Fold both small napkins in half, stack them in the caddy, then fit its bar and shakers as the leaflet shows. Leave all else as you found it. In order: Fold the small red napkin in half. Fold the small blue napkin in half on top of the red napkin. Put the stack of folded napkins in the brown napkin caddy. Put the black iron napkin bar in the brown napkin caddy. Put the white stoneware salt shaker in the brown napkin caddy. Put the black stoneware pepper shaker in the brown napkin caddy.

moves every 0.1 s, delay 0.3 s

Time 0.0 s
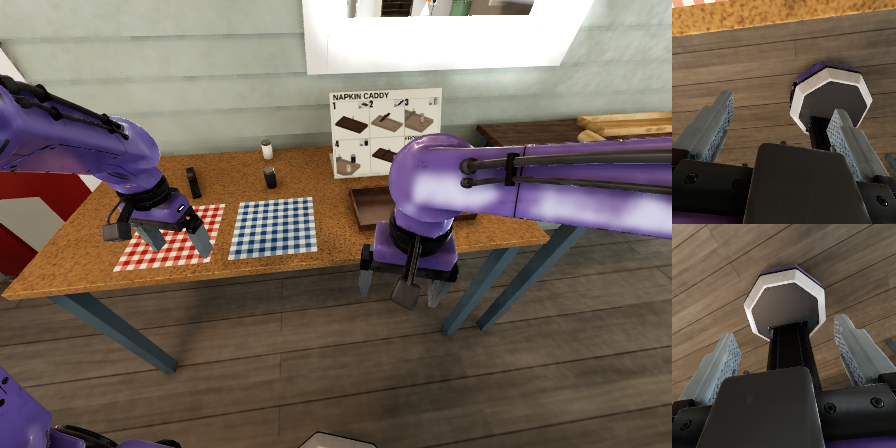C544 R522590306500600500598500482094e569505244 L421600338500600500598500482094e444505268

hold
B500500505
B500500518
B500500537
L498500499 B500500554
R498500500 B500500565
R498500500 B500500570
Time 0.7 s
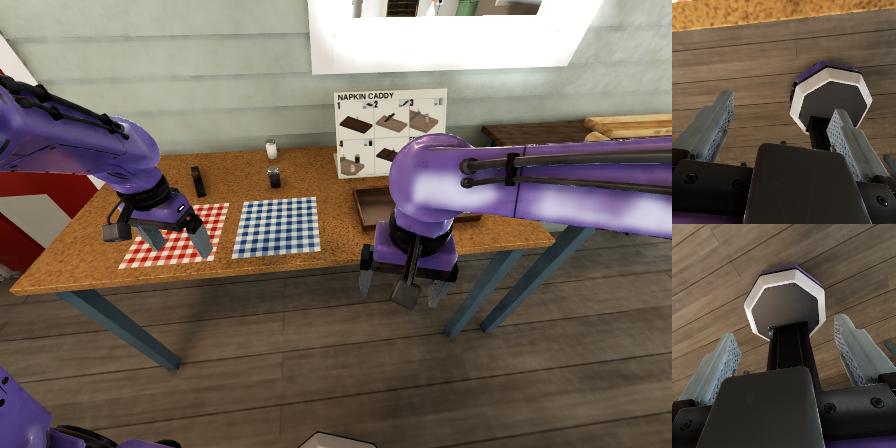C544 R522590306500600500598500482094e569505243 L421600338500600500598500482094e444505269

L499500499 B500500569
B500500563
B500500551
B500500534
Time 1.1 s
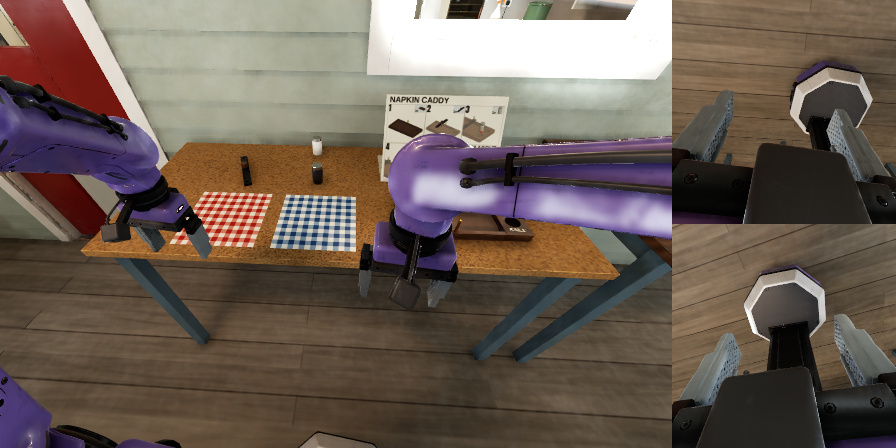C544 R522590306500600500598500482094e570505242 L421600338500600500598500482094e445505269

L501500501 B501500516
L502499501 B506500507
R502500500 L503499501 B517500509
L502500502 B530500516
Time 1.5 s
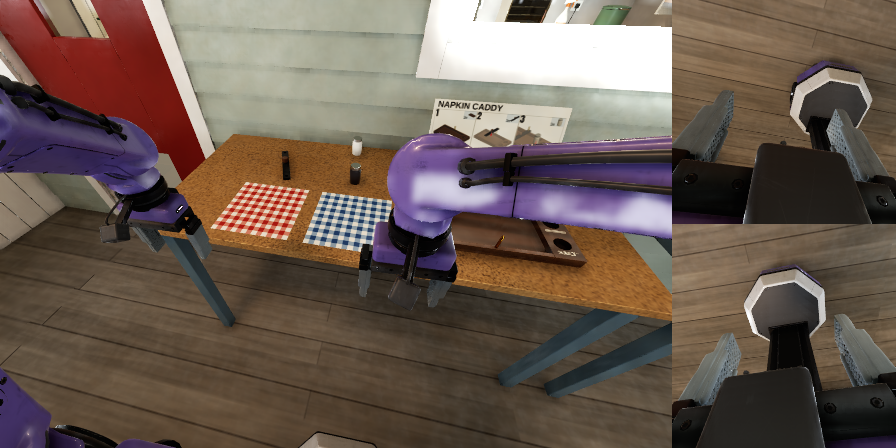C544 R522590306500600500598500482094e570505244 L421600338500600500598500482094e444505268

B543501524
L499503504 B553501531
B561502536
B567502538
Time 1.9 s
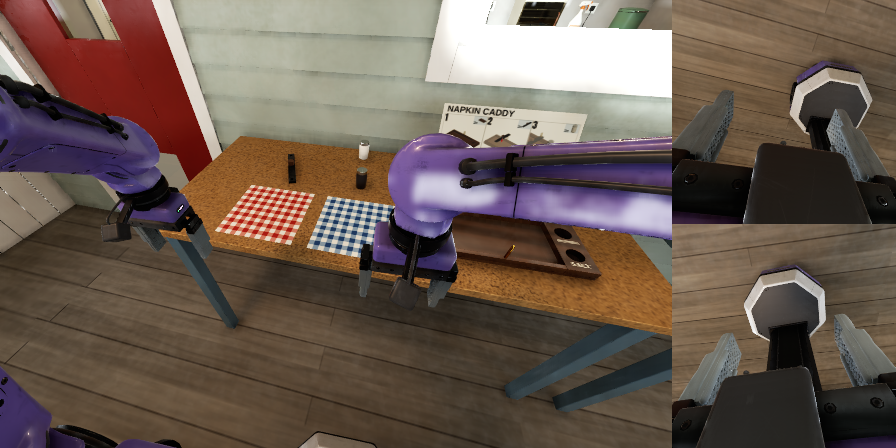C544 R522590307500600500598500482094e569505243 L421600339500600501598500482094e444505267

B570503540
B570502539
B567502538
B562502534
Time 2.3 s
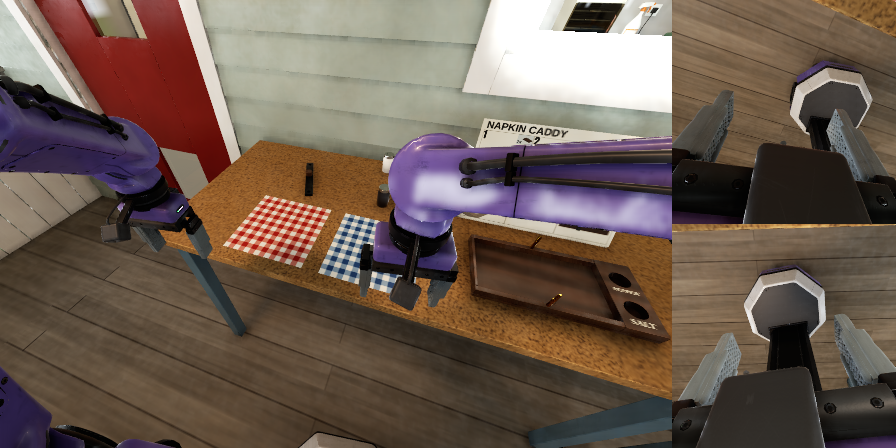C544 R522590306500600500598500482094e569505240 L421600338500600500598500482094e444505265

B554502532
B544501525
B532501518
L501498498 B519501511
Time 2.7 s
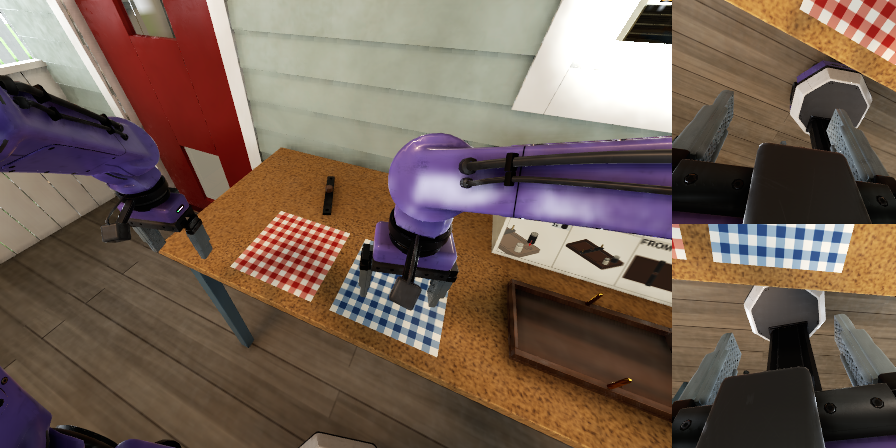C544 R522590306500600500598500482094e569505240 L421600338500600500598500482094e444505265

hold
hold
hold
hold
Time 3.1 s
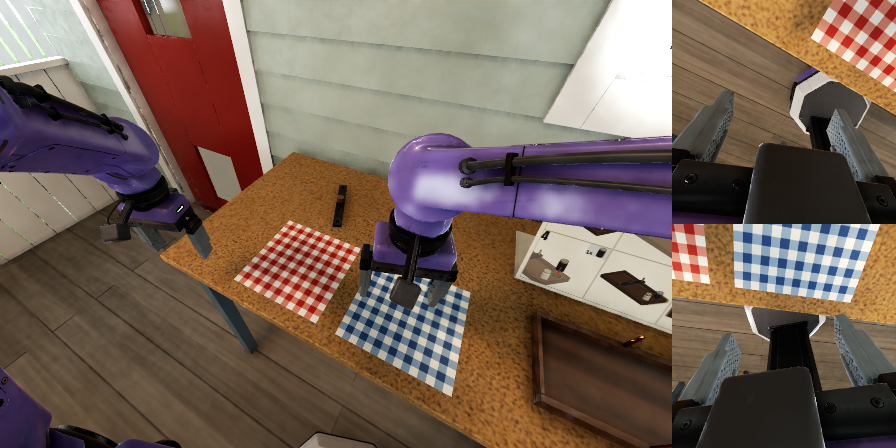C545 R522590306500600499598500482094e569505242 L421600338500600500598500482094e444505267

hold
hold
hold
L500500499
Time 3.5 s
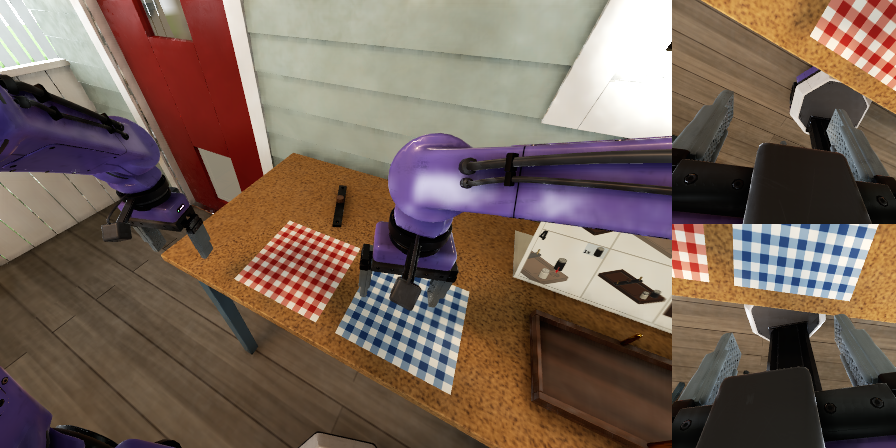C544 R522590306500600500598500482094e569505244 L421600338500600500598500482094e444505268

hold
hold
hold
hold
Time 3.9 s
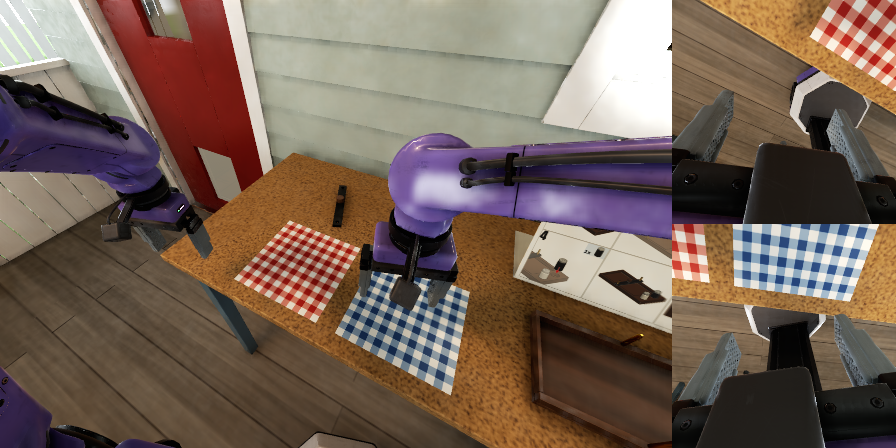C544 R522590306500600500598500482094e569505244 L421600338500600500598500482094e444505268

hold
R497505504500496500460e504504511 L503503503500506500460 B500500500
R494511510500491500460e509508524 L507508508500513500460
R489519518500484500460e513516540 L513515515500524500460
R486524524500479500475e510520548 L517520522500533500476
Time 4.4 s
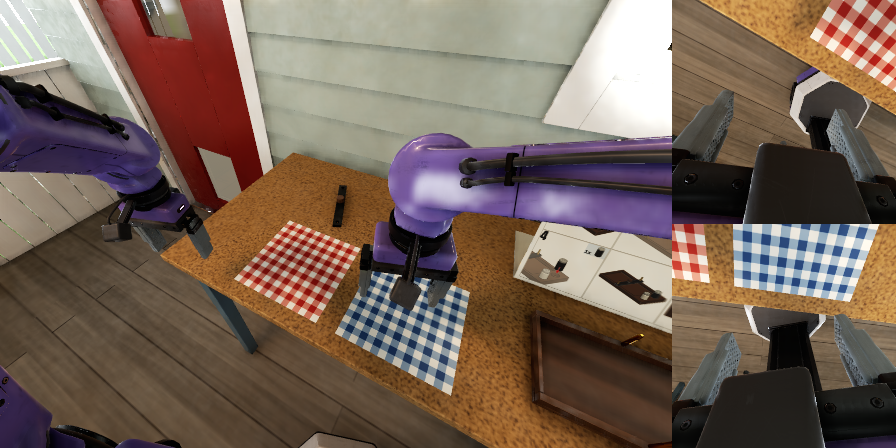C544 R522590306500600500598500482094e569505244 L421600338500600500598500482094e444505268

R482529529500474500500 L520524526500539500500
R480533532500471500500 L522525527500542500500
R478536534500469500500 L523527527500543500500
R477538536501468501500 L524527528501544500500
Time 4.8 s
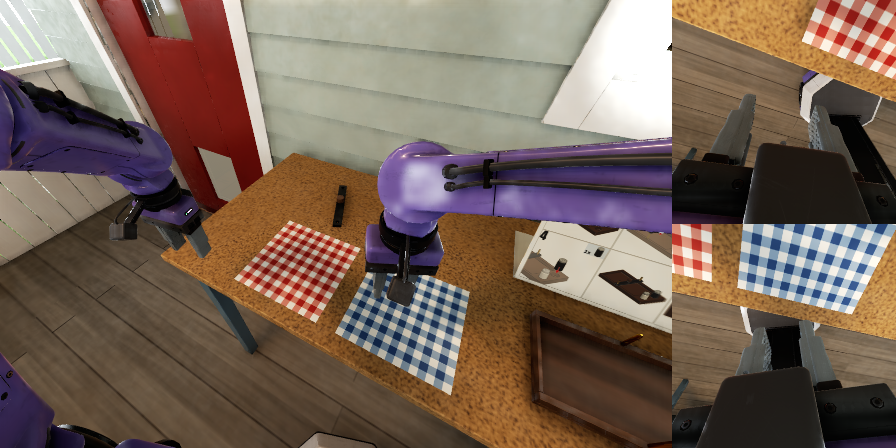C544 R520595311500600500600500495030e572508254 L424604342500600500593500463054e442506272

R477539537501468501500 L524526529501544499500
R478539537501467501500 L524526529501544499500
R478538536501467500500e485540542 L523525528500544499500
R477538535501467500500 L524524528500544500500
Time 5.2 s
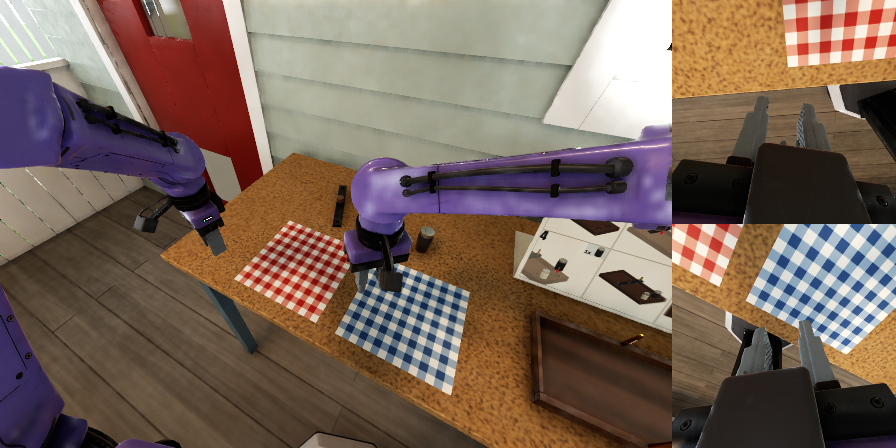C544 R513605321501600499596500527030e570516269 L431612350500600499566500425030e437509281

R477538535501468500500 L524524528501544500500
R478537535501468501500 L524525528501544500500
R480536533501471501500 L524526527501543500500
R483535529501474500500 L523527527501542500500
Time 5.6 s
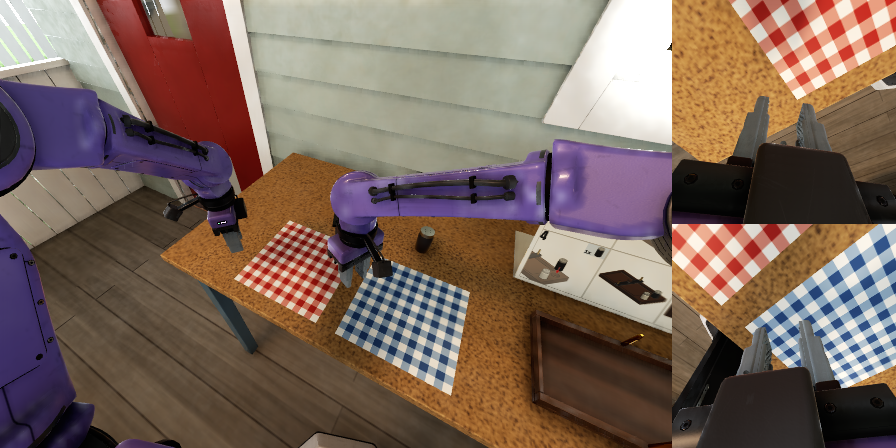C544 R507617332500600499581500558030e565528283 L439620359500600499524499403030e433516291

R486533522501480500500 L520528523501536500500
R490531515501486500500 L515528517500529499500
R494528508 L509530510500518499500
R497524503501496500500 L504530504
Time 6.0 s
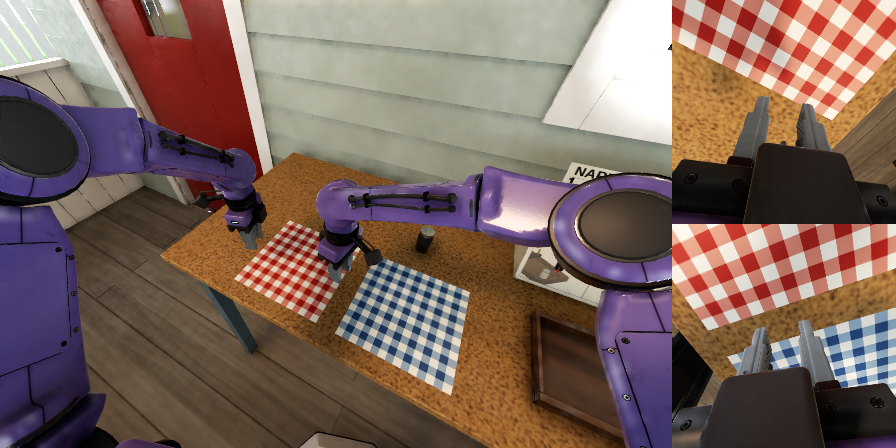C544 R500629343500600499559501581030e559542292 L446628367500600500477500403030e431524301

R499517501 L501523501501503500500
Re501507503
hold
hold
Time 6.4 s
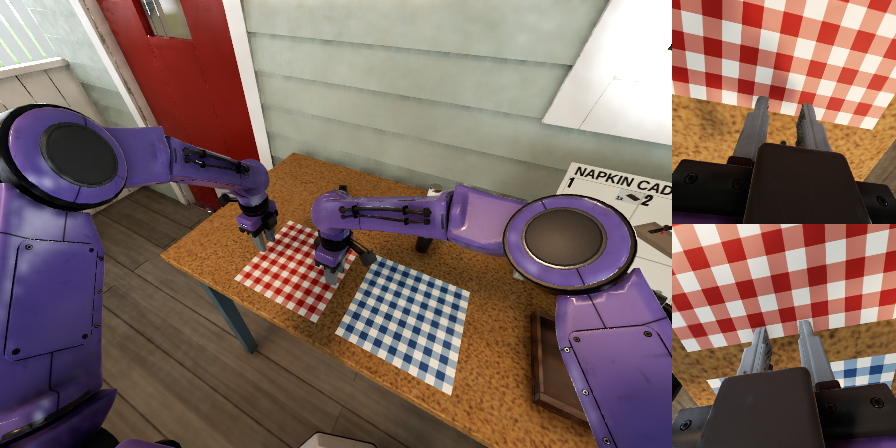C544 R498638346500600500548500588030e555550295 L450637372500600499453499412030e431532307

L500500500
hold
L500501501
R499502501499501500500 L500502503500501500500
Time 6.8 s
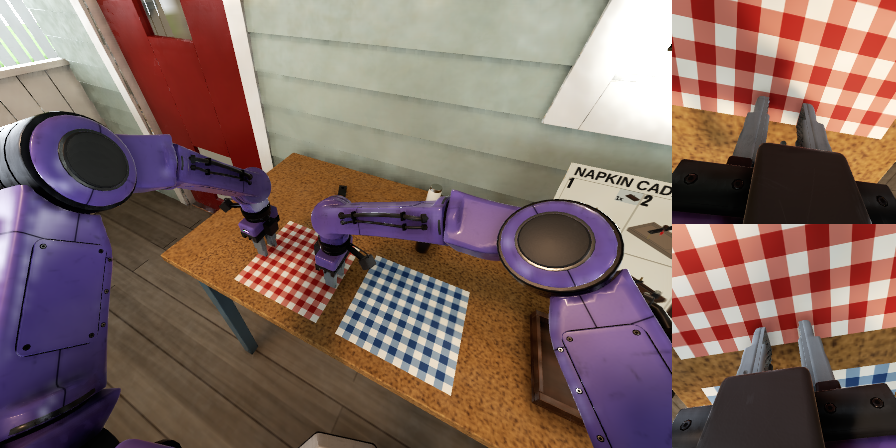C544 R498641347500600500548500588030e555552296 L450641372500600500453500412030e431533309

R500503502 L500503504
R500505501 L500505503
R500506501 L500506502
R500506500 L500506500
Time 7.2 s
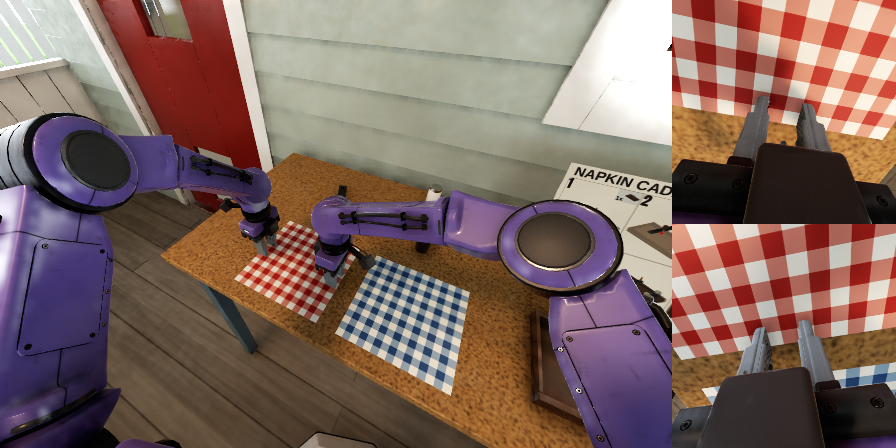C544 R498641347500600500548500588030e555552296 L450641372500600500452500412030e431534309

hold
hold
hold
R500502500500500500490 L500503500500500500490
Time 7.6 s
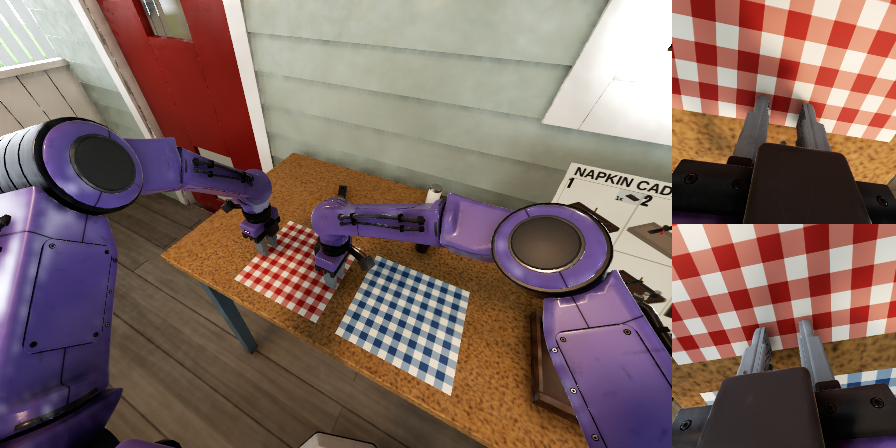C544 R498642347500600499548500587030e555553297 L450642373500600500452500412030e431535310

R501502500500500500490 L500503500500500500490
hold
hold
hold
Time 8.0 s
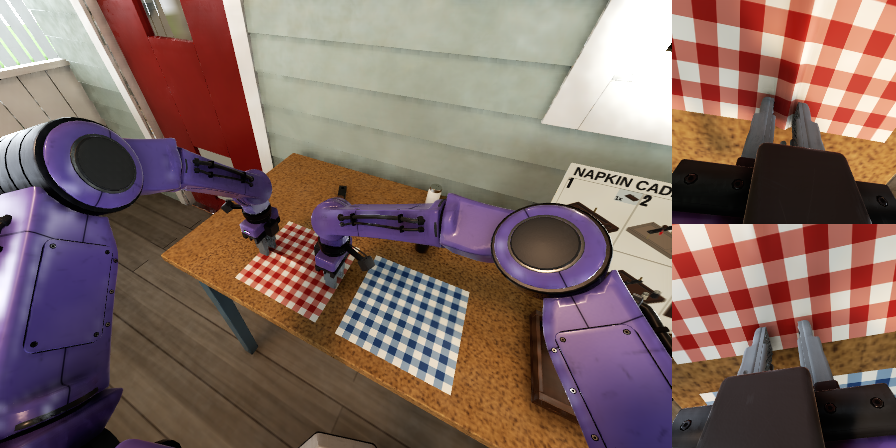C544 R497642347500600500548500588020e555553297 L450642373500600500452500412021e431535310

R500502500500500500493 L501503500500500500492
hold
hold
hold
R500502500500500500493 L501503501499500500493
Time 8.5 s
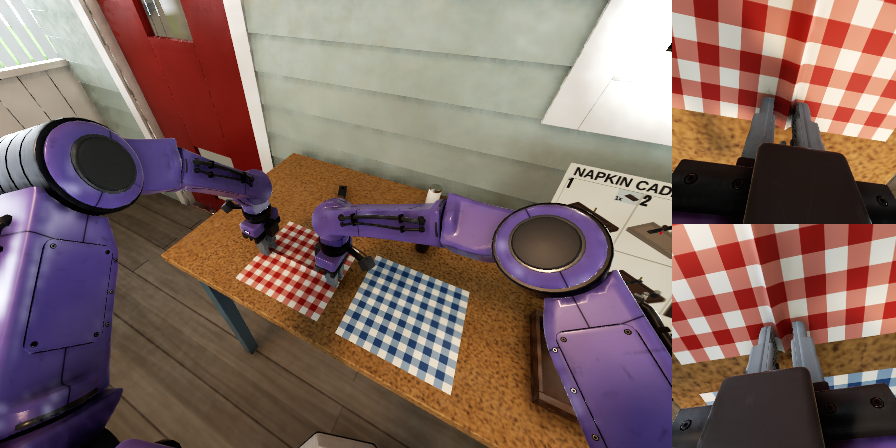C544 R498642347500600500548500588014e555553297 L450642373500600500452500412017e431535310

R500502500500500500493 L501503501499500500494
R501502501500500500495 L500503501500500500495
hold
hold
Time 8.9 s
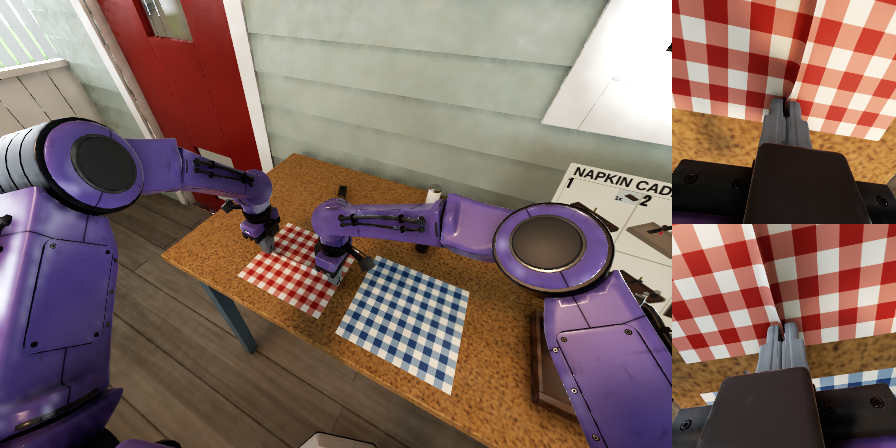C544 R498642347500600500548500587004e555553297 L450642373500600500452500412004e431535310

hold
R501500501 L500501500
R500489501 L500491500
R500475501 L500477501
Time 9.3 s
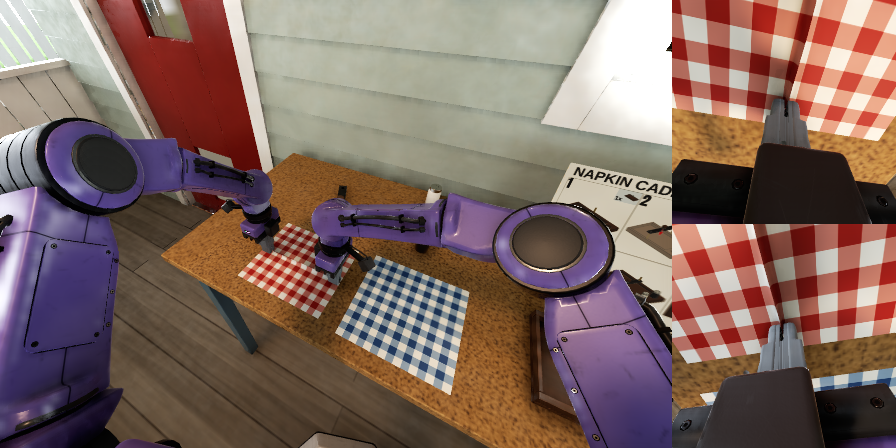C544 R498642347500600500548500587002e555553297 L450642373500600500452500412002e431535311

R501454502 L502456503e500481486
R504439504 L504439507e501478483
R509432513 L509430514e505482486
R514432522 L513430523e508490493
R516438529499500500500 L515437529499500500500
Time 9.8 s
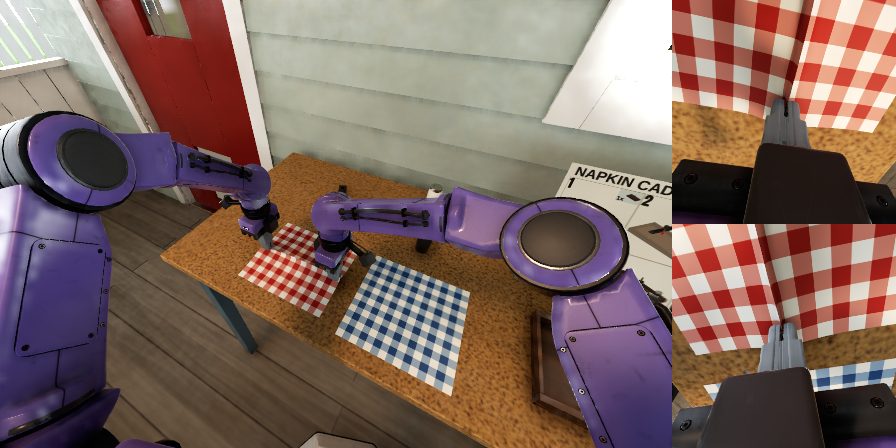C544 R498637347500600500548500587002e556549295 L450637373500600500452500412002e431532307

R515449528 L515449528
R506479513 L507479513
R497510496 L498509495
R487533478e503503501 L489533478
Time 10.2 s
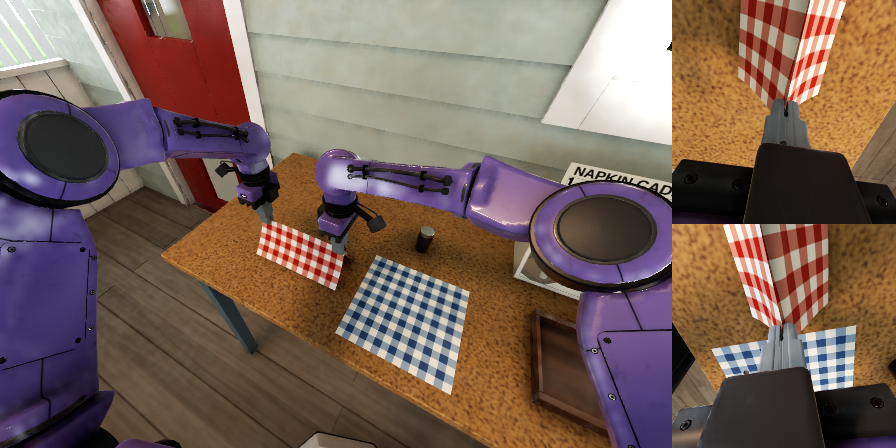C544 R501615353500600500548500587002e557543293 L453616379500600501452500412002e433528305

R482541468e504502501 L483542468
R479542462 L480543462
R478542460 L478543459
R480539461 L480539460
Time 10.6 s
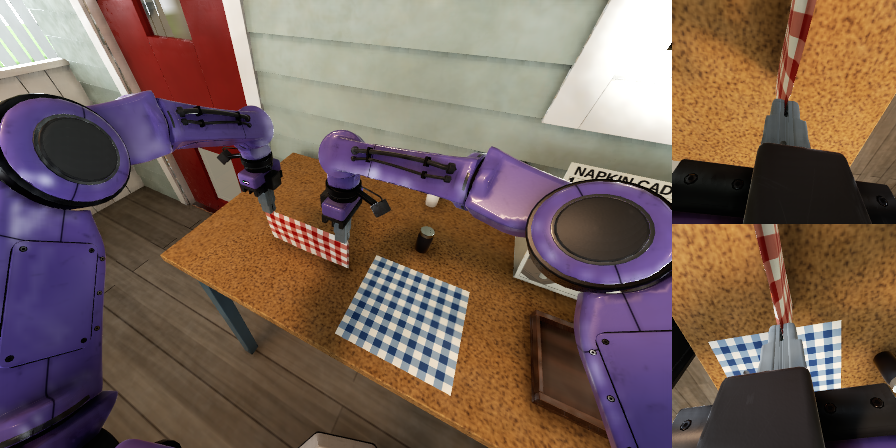C544 R501613354500600500549500587002e556543292 L454613380500600500452500412002e433528305

R482537465 L482536464
R484533469 L485534468
R485532472 L486533471
R487530475e491507503 L487530474
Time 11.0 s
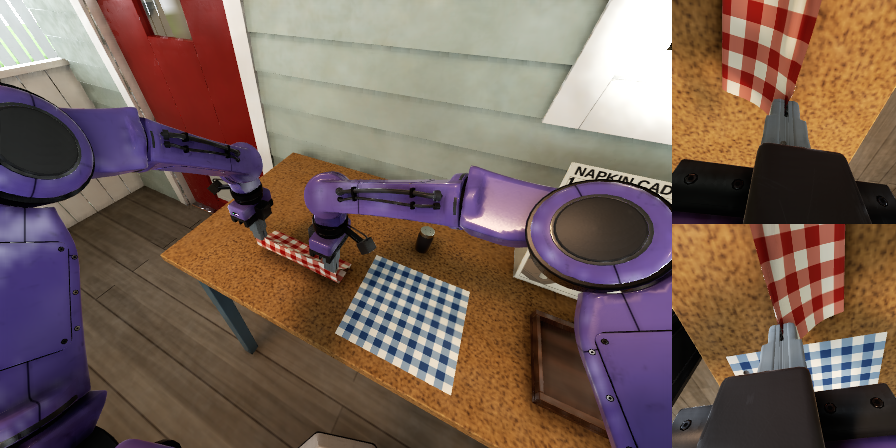C544 R495626343500600500548500587002e556543292 L448627369500600500452500412002e428525302

R489527478 L488526478
R492519484 L491518485
hold
hold
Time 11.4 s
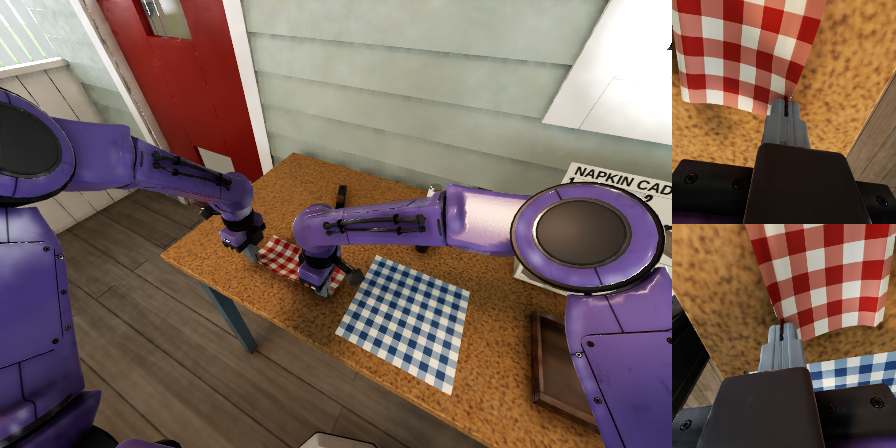C544 R490637334500600500549500587002e553544293 L443637359500600500452500412002e426525301

hold
L500500499
hold
hold
